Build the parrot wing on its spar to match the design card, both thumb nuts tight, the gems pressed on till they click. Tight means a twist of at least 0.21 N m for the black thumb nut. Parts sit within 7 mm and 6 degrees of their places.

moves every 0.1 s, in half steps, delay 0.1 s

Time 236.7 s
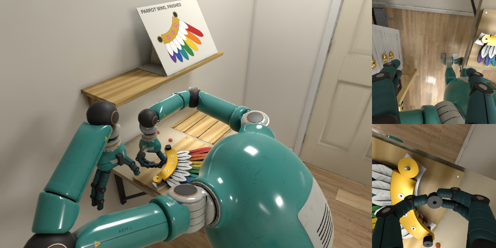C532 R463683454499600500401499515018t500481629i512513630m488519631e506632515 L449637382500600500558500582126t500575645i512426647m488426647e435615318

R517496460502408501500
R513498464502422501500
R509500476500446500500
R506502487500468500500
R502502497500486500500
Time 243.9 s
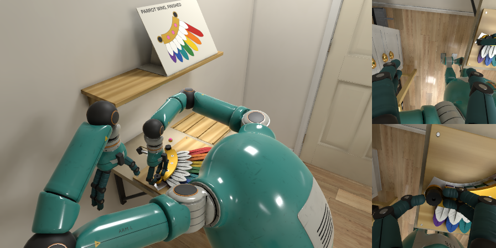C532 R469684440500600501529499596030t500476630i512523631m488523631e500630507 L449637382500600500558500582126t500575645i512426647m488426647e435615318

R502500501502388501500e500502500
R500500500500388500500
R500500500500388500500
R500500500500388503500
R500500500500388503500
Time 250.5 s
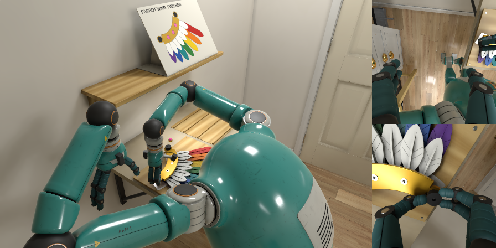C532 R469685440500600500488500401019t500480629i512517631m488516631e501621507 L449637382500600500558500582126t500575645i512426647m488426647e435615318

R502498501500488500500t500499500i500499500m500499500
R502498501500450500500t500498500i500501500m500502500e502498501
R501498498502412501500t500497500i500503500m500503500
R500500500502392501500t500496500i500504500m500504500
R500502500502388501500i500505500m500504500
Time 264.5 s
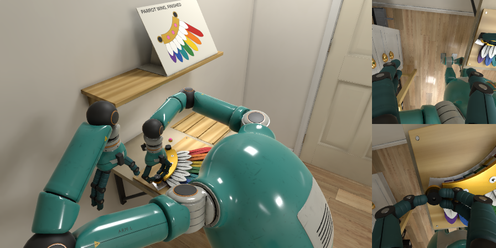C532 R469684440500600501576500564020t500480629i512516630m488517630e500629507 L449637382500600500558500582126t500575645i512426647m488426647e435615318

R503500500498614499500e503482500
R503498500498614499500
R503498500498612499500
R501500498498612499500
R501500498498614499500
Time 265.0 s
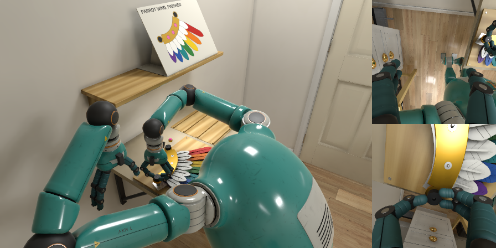C532 R469684440500600500594500466020t500480629i512516630m488517630e501625507 L449637382500600500558500582126t500575645i512426647m488426647e435615318

R501498498500614497500
R501498498500612497500
R501498498500612500500
R501498498500606500500
R500498500498568499500
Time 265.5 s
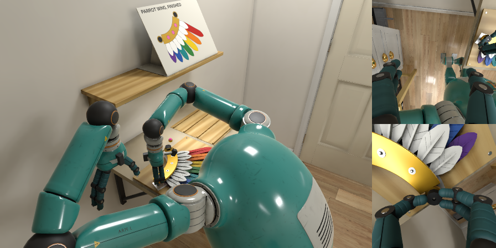C532 R469685440500600500518500402020t500480629i512516630m488517630e501622507 L449637382500600500558500582126t500575645i512426647m488426647e435615318

hold
R500498500500504500500
hold
hold
R500498500500498500500t500506497i500496498m500495498
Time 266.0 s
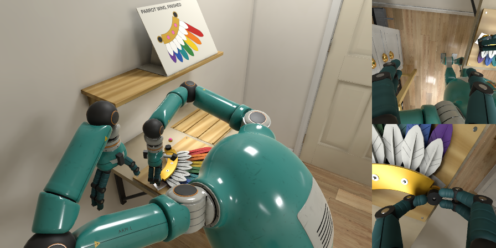C532 R469685440500600500488500401020t500480629i512516630m488517630e501621507 L449637382500600500558500582126t500575645i512426647m488426647e435615318

R500498500500488500500t500502499i500498499m500498499e500494497
R500498500500450500500t500499500i500501500m500501500
R501500498500412503500t500498500i500502500m500502500
R501500498500392503500t500497500i500503500m500504500
R500500500502388501500t500496500i500504500m500505500
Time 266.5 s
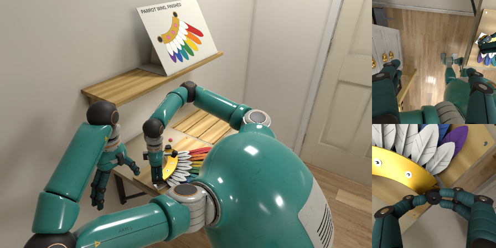C532 R469684440500600500513500401021t500479629i512517631m488517630e501622507 L449637382500600500558500582126t500575645i512426647m488426647e435614318

R499500502502388501500
R500502500502388501500m500502500e499508502
R500500500502386501500t500501500i500502500m500501500
R500500500502386501500t500501500
R500500500502388501500
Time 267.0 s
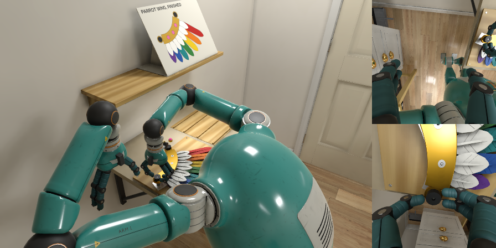C532 R469684440500600500596500471030t500475629i512522631m488522631e501625507 L449637382500600500558500582126t500575645i512426647m488426647e435615318

R500502500502388501500
R500500500502388501500
R500500500500388500500e498508499
R500500500500388500500
R500500500500388503500
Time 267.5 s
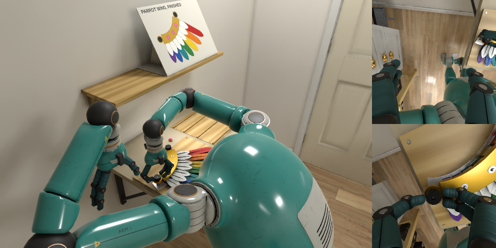C532 R469684440500600501574499568030t500476629i512523631m488522631e500629507 L449637382500600500558500582126t500575645i512426647m488426647e435615318

R500500500500388503500
R500500500502388501500
R500500500502386501500e498506499
R500500500500386500500
R500500500500388500500
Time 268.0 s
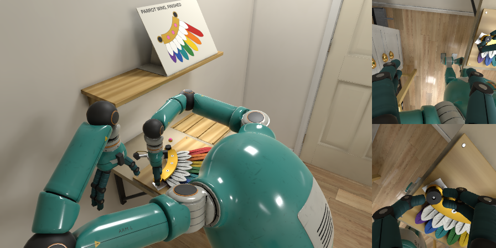C532 R469684440500600501489499599030t500476629i512523631m488522631e500632507 L449637382500600500558500582126t500575645i512426647m488426647e435615318

R500500500500388503500
R500500500500388503500e500502500
R502500501502388501500
R500500500502388501500
R501500498500386500500
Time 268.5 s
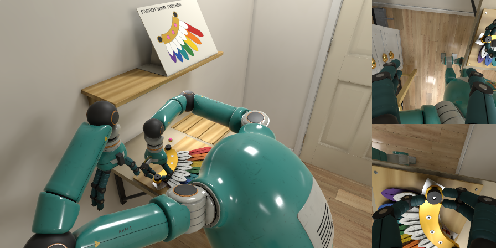C532 R469684440500600500405500531030t500476629i512523631m488522631e500633507 L449637382500600500558500582126t500575645i512426647m488426647e435615318

R500500500500386500500
R500500500502388501500
R500500500502388501500e500500500
R500500500502396501500
R499500502500434500500
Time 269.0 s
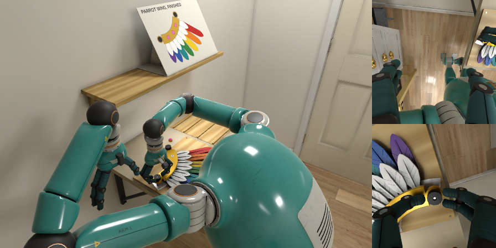C532 R469684439500600500426500433030t500476629i512523631m488522631e499635507 L449637382500600500558500582126t500575645i512426647m488426647e435615318

R500502500500476500500
hold
hold
Rt500504500i500496500m500496500
Rt500505500i500495500m500495500
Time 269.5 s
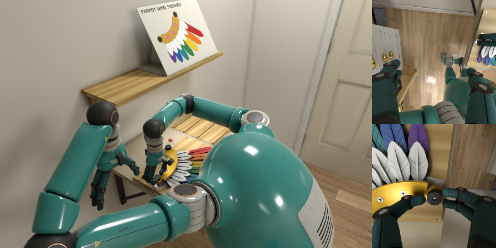C532 R469684440500600501448501414030t500476629i512523631m488522631e499636507 L449637382500600500558500582126t500575645i512426647m488426647e435615318

Rt500505500i500495500m500495500
Ri500495500m500495500
Rt500498500i500495500m500499500
Ri500495500
Rt500504498i500497498m500496498
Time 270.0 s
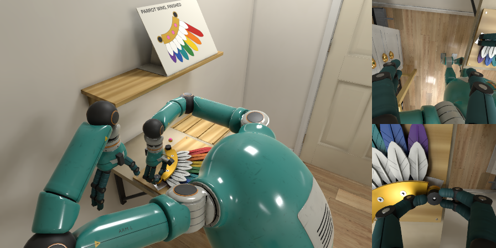C532 R469684439500600500448500415021t500479629i512516631m488518631e499636507 L449637382500600500558500582126t500575645i512426647m488426647e435615318

Rt500509496i500494496m500492496
hold
Rt500508496i500493496m500492496
R500500500500506500500
R500500500500544500500
R502500501498588499500
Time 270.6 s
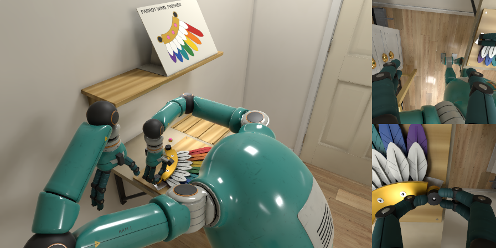C532 R469684439500600500447500415019t500481629i512516631m488517631e499636507 L449637382500600500558500582126t500575645i512426647m488426647e435615318

R502500501498608499500
R502500501500612497500t500508496i500492496m500491496
R502500501500612497500t500509495i500491495m500489495
R500500503498612499500t500511494i500490494m500488494
R502500501500612500500i500489494e502484501
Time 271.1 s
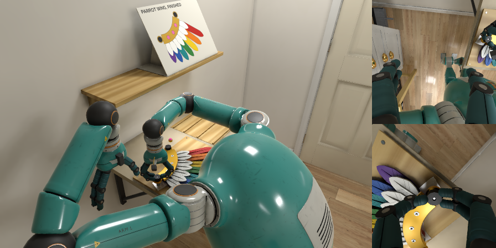C532 R469684439500600500400500502019t500481629i512516631m488517631e499635507 L449637382500600500558500582126t500575645i512426647m488426647e435615318

R502498501500612497500
R503498502500612497500
R503498502498612499500
R503500502498612499500
R503498502498612499500
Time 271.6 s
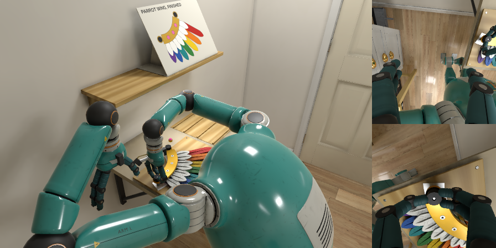C532 R469685439500600500451500587019t500481629i512516631m488517631e500632507 L449637382500600500558500582126t500575645i512426647m488426647e435615318

R504498501500612497500
R504498501500612497500
R504498501498612499500
R504498501498612499500
R504498498498612499500e501486498
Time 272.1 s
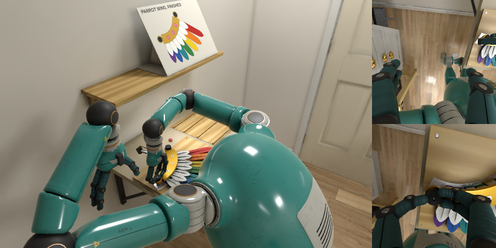C532 R469685440500600500540500592018t500481629i512515631m488517631e500630507 L449637382500600500558500582126t500575645i512426647m488426647e435615318

R504498498498612499500
R504498498498614499500
R504498498498606499500
R504498495498568499500
Rt500513493i500493495
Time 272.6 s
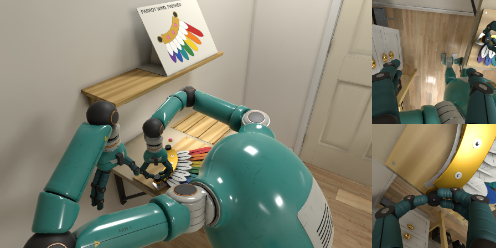C532 R469685441500600501600500508018t500480629i512512630m488518631e501628508 L449637382500600500558500582126t500575645i512426647m488426647e435615318

Rt500515492i500492495m500485493
R502498491
R502498491500506500500
R502498491500536500500
R502498491498566499500e498486493
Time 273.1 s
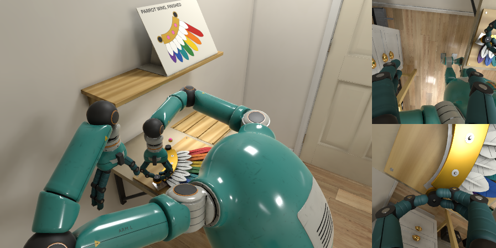C532 R469685441500600501600500501017t500481629i512512630m488518631e501627508 L449637382500600500558500582126t500575645i512426647m488426647e435615318

R503498490498582499500e500486497
R500498490498586499500i500496496m500483492e498484493
R499498489498588499500i500498498
R497498488497588500500
R494496488499588502500t500515492i500500501m500479490
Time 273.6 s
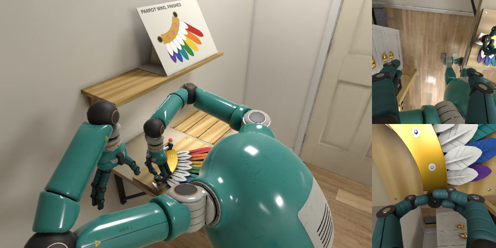C532 R470685441501600501571500430013t500483629i512505627m488520632e501624508 L449637382500600500558500582126t500575645i512426647m488426647e435615318

R493496489500582500500i500502502m500479489
R493498489500554500500i500504505
hold
Rt500515491i500508506m500477487
hold
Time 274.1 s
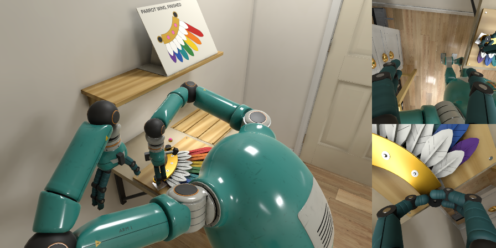C532 R470684441500600501531501405011t500483630i512502626m488520633e501622507 L449637382500600500558500582126t500575645i512426647m488426647e435615318

R491500493t500512493i500507505m500482491
R491496493t500504498i500502502m500493498
R491492493t500499500i500501500m500501500
R492484494t500498500i500503500m500502500
R492476497499498502500t500496500i500505500m500503500
R496474512499488502500t500495500i500506500m500504499
R507482536500476500500t500495500i500516503m500505499
R514488562500462500500i500515503m500500498
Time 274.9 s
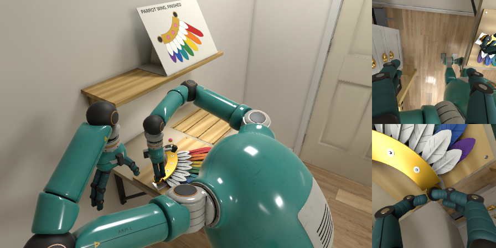C532 R469680441500600500534501406019t500479630i512505626m488524633e502620508 L449637381500600500558500582126t500575645i512426647m488426647e435615318

R516494582500448500500i500513503m500498498
R519500595500440500500i500507502
R521502601502436501500
R522502604502436501500t500501500
R520500603502436501500m500499500e580508551
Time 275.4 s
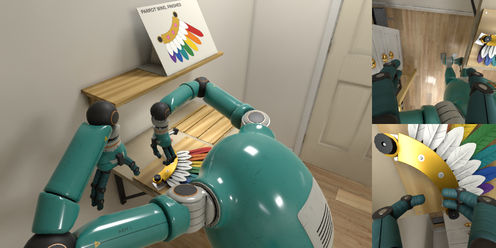C532 R474679460500600500569500428030t500476630i512521630m488524631e518623524 L449637382500600500558500582126t500575645i512426647m488426647e435615318

R520502603503434500500e580502544
R520504603503434500500
R516508602502434501500
R511514601503436502500
R503524599503438502500
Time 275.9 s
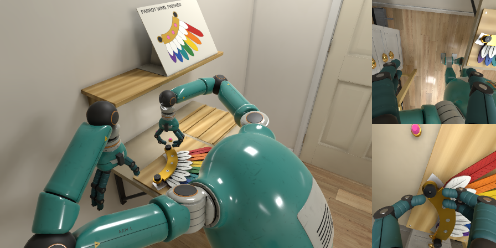C532 R480680491500600500599500486029t500477630i512522630m488523631e539626535 L449637382500600500558500582126t500575645i512426647m488426647e435615318

R495532596502438501500
R489534588503444500500
R489530575503452500500
R490522554502466501500
R494514533502478501500
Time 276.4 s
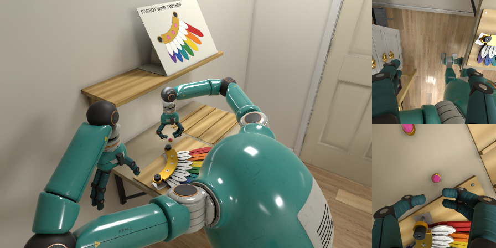C532 R479687513501600500594499533029t500477630i512522630m488523631e549631539 L449637382500600500558500582126t500575645i512426647m488426647e435615318

R498506516
R499502504502496501500
hold
R500500500
hold
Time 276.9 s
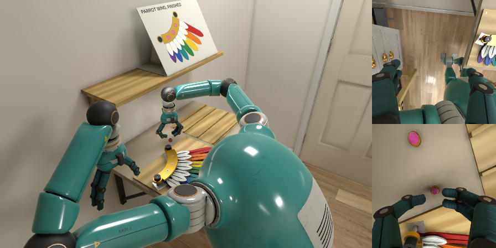C532 R478690519500600500588500547029t500477630i512522630m488523631e550632539 L449637382500600500558500582126t500575645i512426647m488426647e435615318

R500506500t500503499i500498500m500497499e498492499
R500512500t500502500m500497500e500498500
R502518501t500504498i500497499m500497499
R503526502t500501500i500499500m500499500
R502524501t500502499i500498500m500498499
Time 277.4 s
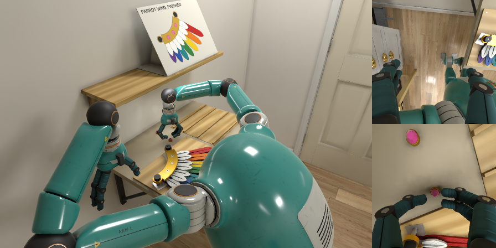C532 R478692519500600500588500547024t500479629i512520630m488520630e550632539 L449637382500600500558500582126t500575645i512426647m488426647e435615318

R500522500t500499501i500500501m500500501
R500516500
R500510500
R500504500i500501500
hold
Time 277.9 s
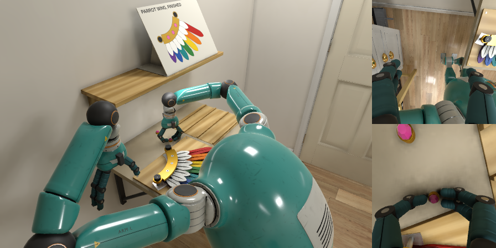C532 R479697520500600500588500547023t500479629i512519631m488520631e551634539 L449637382500600500558500582126t500575645i512426647m488426647e435615318

hold
R500502500
R500504500
R500504500
Rm500501500
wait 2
R500502500t500505500i500495500m500496500
R500500500
Rm500496501
Rt500503500i500495501m500496501
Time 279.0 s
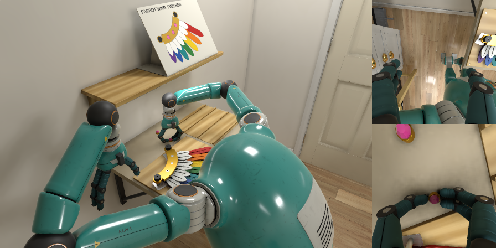C532 R479697520500600500588500547020t500481630i512518630m488518630e551635539 L449637382500600500558500582126t500575645i512426647m488426647e435615318

Rt500503500i500495500m500495500
R500500500t500498500i500495500m500499500
Rt500500499i500500499m500499499
Rt500502497i500499498m500498498
Rt500505497i500498498m500497498
